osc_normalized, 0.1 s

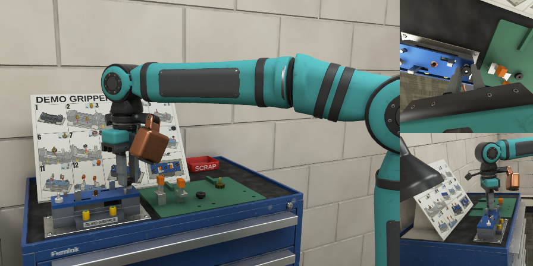R 586 274 75, 0 0 -100, 29 -96 0, 23. Camera -133 594 323, 79 -58 -18, -59 -81 1

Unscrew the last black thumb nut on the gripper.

[0.000, 0.000, 0.000, 0.000, 0.000, -0.007, 0.33]
